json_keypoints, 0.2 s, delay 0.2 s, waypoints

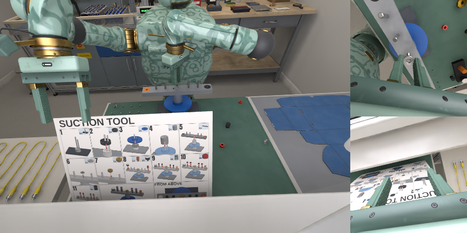R 722 -246 335, 50 -2 -87, -1 -100 2, 75. L 376 -6 197, 0 -1 -100, 77 -64 0, 21. Base. Camera 986 -5 577, -72 -2 -70, 2 100 -5
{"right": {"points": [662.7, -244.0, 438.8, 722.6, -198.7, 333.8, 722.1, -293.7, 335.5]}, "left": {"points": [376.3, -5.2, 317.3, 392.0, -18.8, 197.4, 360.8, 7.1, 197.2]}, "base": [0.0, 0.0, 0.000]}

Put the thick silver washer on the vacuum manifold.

{"right": {"points": [663.7, -244.0, 438.3, 722.9, -198.0, 333.3, 723.2, -293.0, 334.8]}, "left": {"points": [375.7, -7.9, 305.3, 382.1, -14.2, 185.2, 366.7, -1.4, 185.4]}, "base": [0.0, -0.1, 0.000]}
